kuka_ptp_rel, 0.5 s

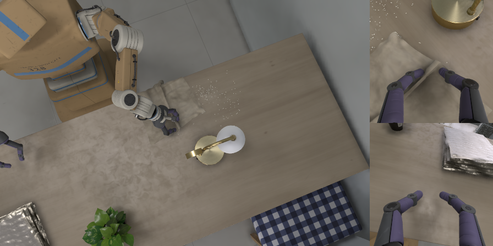R joints 161 31 -110 117 -72 7 -107, 504 -215 870, 67 2 -74, 17 -98 12, 34, tips 0 -26 146, 0 25 147. L joints 146 19 -143 76 -71 17 -82, 578 415 765, 31 41 -86, 80 -60 0, 30, tips 0 24 145, 0 -23 146. Torso joints 167. Camera 772 382 1937, -16 6 -99, 36 93 0

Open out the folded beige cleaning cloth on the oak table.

R: GRIP(34.3)
L: PTP_REL {A1 -4.16, A2 -3.58, A3 -2.27, A4 -10.23, A5 4.65, A6 1.40, A7 -8.41}
L: GRIP(31.7)
